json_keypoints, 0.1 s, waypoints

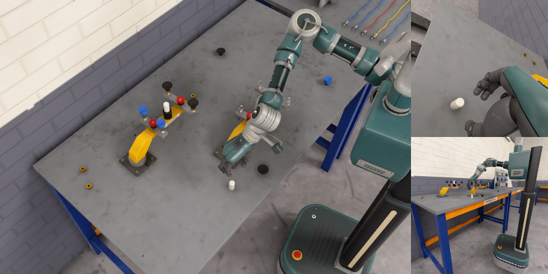R 425 223 958, -1 0 -100, 56 83 0, 42, tips 15 18 124, 24 75 126, 6 75 125, -10 40 66, -21 39 59. Base. Camera 151 895 2155, 29 -50 -82, -88 -48 -2
{"arm": {"points": [425.5, 223.3, 1078.2, 407.3, 197.6, 958.4, 441.9, 249.2, 958.1], "thumb": [15.0, 18.0, 124.4], "index": [23.9, 75.2, 125.5], "middle": [6.0, 75.0, 125.3], "ring": [-10.0, 40.2, 66.0], "little": [-21.1, 39.4, 59.4]}, "base": [0.0, 0.0, 0.000]}

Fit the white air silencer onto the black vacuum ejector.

{"arm": {"points": [426.1, 241.4, 1062.1, 406.7, 216.3, 942.1, 442.1, 268.7, 942.1], "thumb": [15.0, 17.8, 124.3], "index": [23.8, 75.0, 125.5], "middle": [6.0, 75.2, 125.3], "ring": [-10.1, 41.2, 65.4], "little": [-20.8, 39.4, 59.5]}, "base": [0.5, 0.0, 0.000]}
